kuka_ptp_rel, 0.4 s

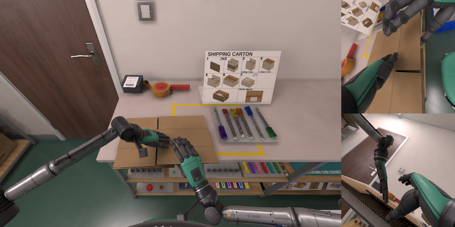R joints 28 44 -96 103 -94 -66 130, 362 -23 897, 80 41 -43, 39 20 90, 96, tips 15 -14 122, 21 106 124, 4 107 125, -12 107 122, -28 104 102. L joints 27 39 -51 105 45 -65 -5, 399 92 845, -11 16 -98, -59 78 19, 30, tips 55 -104 74, 27 -143 97, 4 -154 101, -17 -145 98, -39 -121 88. Torso joints 359. Base. Head 0 45. Camera 93 0 1417, 69 0 -73, 0 -100 0

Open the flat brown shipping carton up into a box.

R: PTP_REL {A1 -0.01, A2 -0.03, A3 0.01, A4 0.00, A5 0.02, A6 0.01, A7 -0.05}
R: GRIP(88.1)
R: SET_thumb({thumb_x 0.4, thumb_y 1.9, thumb_z 0.5})
L: GRIP(14.9)
L: SET_middle({middle_x 0.4, middle_y 2.2, middle_z 0.4})
